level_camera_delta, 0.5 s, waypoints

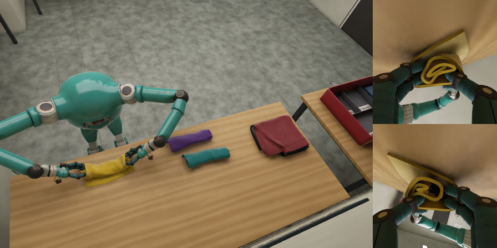R -462 1290 509, 80 54 26, -50 35 79, 32, tips 0 -25 145, 12 24 146, -12 23 146. L -239 1290 583, -80 54 -26, 7 -35 -93, 32, tips 0 25 145, 12 -24 147, -12 -24 146. Base. Camera 2130, 7 83 55, 100 -8 0

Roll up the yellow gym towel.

R500502500498498500499t500503499i500498500m500498499 L499501500498501499490t500490496i500507498m500507498
